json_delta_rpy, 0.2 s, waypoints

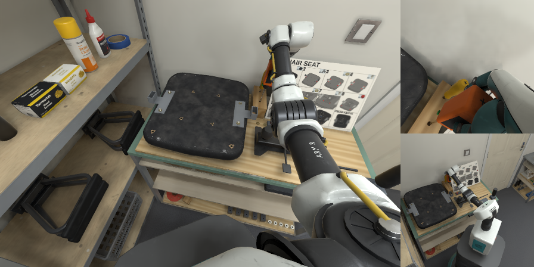R 619 -575 254, 0 0 -100, 85 -52 0, 36, tips 15 20 124, 23 71 126, 6 71 125, -10 42 57, -22 41 52. Base. Head -20 50. Camera 75 -32 677, 59 -22 -78, -34 -94 0

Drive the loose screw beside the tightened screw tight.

{"arm": {"position": {"x": -1.1, "y": -0.6, "z": 29.8}, "rotation": {"roll": 0.0, "pitch": 0.1, "yaw": 0.0}, "grip": 0.22, "thumb": {"thumb_x": 2.8, "thumb_y": 34.5, "thumb_z": -11.9}, "index": {"index_x": -1.9, "index_y": -18.0, "index_z": -5.0}, "middle": {"middle_x": -0.4, "middle_y": -16.8, "middle_z": -6.1}, "ring": {"ring_x": -1.0, "ring_y": 0.9, "ring_z": -0.9}, "little": {"little_x": 0.0, "little_y": 0.9, "little_z": -0.9}}, "base": {"forward": -0.2, "left": -0.1, "turn_left": 0.0}}
